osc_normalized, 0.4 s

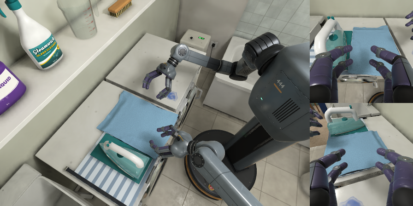R 516 -364 131, 72 42 -56, 51 -86 1, 85, tips 22 -52 176, 22 52 176, -22 52 176, -22 -52 176. L 573 -83 132, 57 -61 -55, -73 -69 0, 49, tips 22 34 176, 22 -34 176, -22 -34 176, -22 34 176. Camera 683 194 909, -17 -52 -84, -96 29 1

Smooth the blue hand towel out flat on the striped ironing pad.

[-0.268, -0.358, 0.319, 0.013, -0.029, -0.143, -0.42, 0.000, -0.058, 0.000, 0.000, 0.059, 0.001, 0.000, 0.058, 0.001, 0.000, -0.059, 0.001, -0.264, 0.246, 0.321, -0.056, -0.047, -0.173, 0.08, 0.000, 0.050, 0.000, 0.000, -0.044, 0.000, 0.000, -0.045, 0.001, 0.000, 0.045, 0.001]
